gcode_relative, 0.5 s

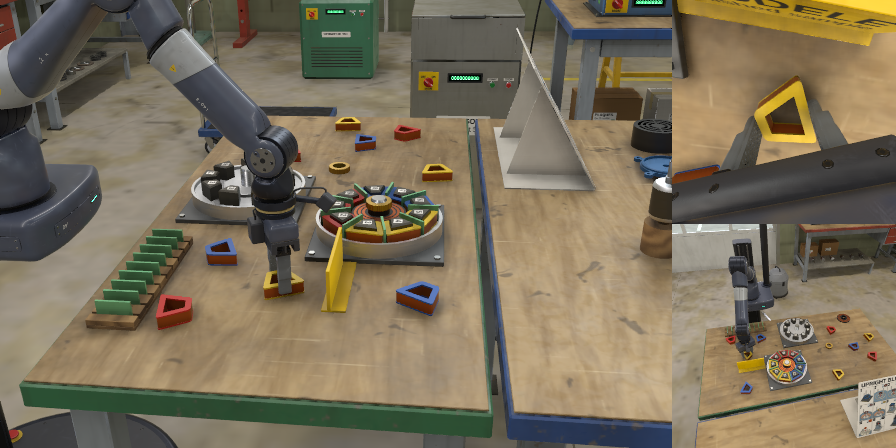R 567 -82 23, 0 0 -100, 42 -91 0, 52. Base. Camera 803 -1153 641, -12 89 -43, 99 12 -3

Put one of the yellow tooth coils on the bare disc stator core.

G91 G1 X-0.2 Y0.4 Z-0.9 A-0.2 B-0.3 C0.0 S43.8
